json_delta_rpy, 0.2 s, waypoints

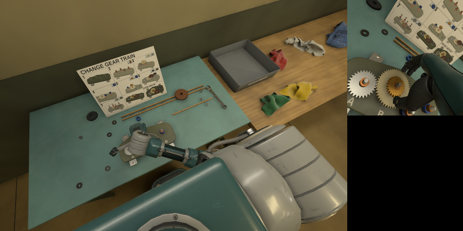R 376 44 939, -2 1 -100, 100 0 -2, 57, tips 15 11 124, 24 83 125, 6 82 125, -10 41 66, -21 39 59. Base. Camera 108 -29 1615, 40 -19 -90, -43 -90 0

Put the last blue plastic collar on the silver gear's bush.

{"arm": {"position": {"x": 0.4, "y": 0.5, "z": 19.7}, "rotation": {"roll": 0.0, "pitch": 0.1, "yaw": 0.0}, "thumb": {"thumb_x": 0.1, "thumb_y": -0.5, "thumb_z": 0.0}, "index": {"index_x": 0.5, "index_y": 0.3, "index_z": 0.0}, "middle": {"middle_x": 0.0, "middle_y": 0.2, "middle_z": 0.0}, "ring": {"ring_x": -0.1, "ring_y": -0.1, "ring_z": -0.2}, "little": {"little_x": 0.4, "little_y": 0.1, "little_z": 0.2}}, "base": {"forward": 0.1, "left": 0.2, "turn_left": 0.0}}
